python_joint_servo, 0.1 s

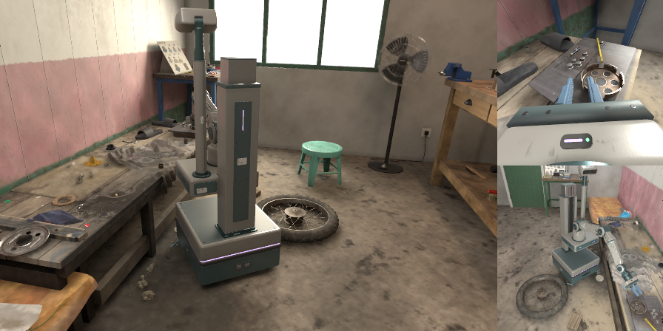R joints 0 68 -13 59 162 15 28, 930 -85 120, 92 -7 -39, -8 -100 1, 26. Torso joints 144. Base. Camera -1565 603 750, 85 -40 -35, -41 -91 3
arm.servo_j([-0.001, 1.185, -0.219, 1.036, 2.823, 0.262, 0.485])
arm.gripper.move(0.026)
torso.move(0.144)
base.move(0.000, 0.000, 0.000)

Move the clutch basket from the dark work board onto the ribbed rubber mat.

arm.servo_j([-0.002, 1.182, -0.221, 1.040, 2.825, 0.265, 0.484])
base.move(0.026, 0.000, -0.009)
